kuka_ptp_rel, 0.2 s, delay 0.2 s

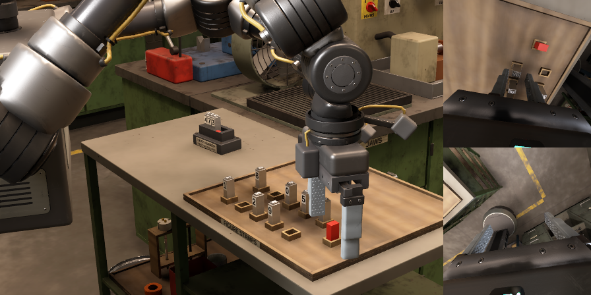R joints 137 -14 128 115 49 32 173, 461 -389 1089, 0 0 -100, 0 -100 0, 110. L joints 102 -4 -119 62 -69 25 90, 609 40 938, 0 0 -100, -93 -38 0, 35. Torso joints 729. Camera 173 -1159 1510, 18 92 -35, 98 -20 -4

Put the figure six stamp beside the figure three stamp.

R: PTP_REL {A1 -0.05, A2 0.03, A3 0.05, A4 -0.11, A5 0.00, A6 0.03, A7 0.09}
L: PTP_REL {A1 -1.88, A2 -0.26, A3 -0.49, A4 -0.88, A5 0.92, A6 -1.16, A7 -0.22}
